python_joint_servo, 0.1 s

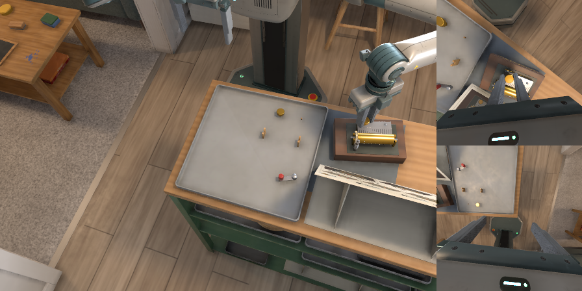R joints 110 11 -63 101 -63 114 -79, 442 11 1185, 0 0 -100, 0 -100 0, 128. L joints 78 86 -65 126 97 -101 -90, 405 477 943, 0 0 -100, -76 65 0, 24. Torso joints 619. Camera 1069 470 1955, -37 -31 -87, -43 89 -14
right.servo_j([1.920, 0.190, -1.102, 1.759, -1.092, 1.994, -1.384])
right.gripper.move(0.128)
left.servo_j([1.358, 1.501, -1.128, 2.203, 1.693, -1.766, -1.566])
left.gripper.move(0.024)
torso.move(0.619)

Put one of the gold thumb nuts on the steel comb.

right.servo_j([1.917, 0.191, -1.104, 1.764, -1.094, 1.991, -1.382])
left.servo_j([1.342, 1.502, -1.117, 2.203, 1.690, -1.763, -2.161])
left.gripper.move(0.017)
torso.move(0.621)
